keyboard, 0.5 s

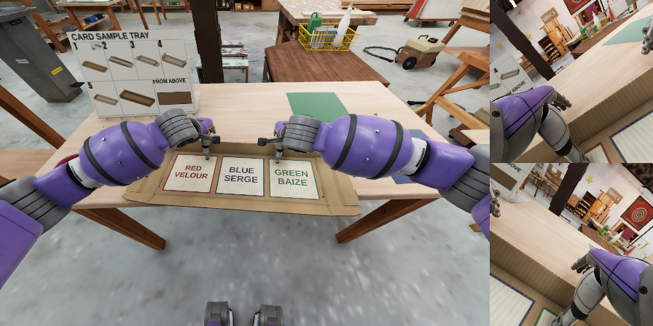R 114 409 397, 1 99 16, 7 -16 98, 96, tips 17 -9 123, 21 103 125, 4 104 125, -13 104 121. L -123 409 413, 2 99 16, -7 16 -98, 96, tips 15 10 123, 20 -102 125, 4 -104 125, -12 -104 122. Base. Camera 1273, 0 78 62, 100 0 0

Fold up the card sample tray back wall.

R> d4 r4 w36 thumb -2 -4 -1 L> d4 r5 w34 i1 x1 thumb 1 4 0
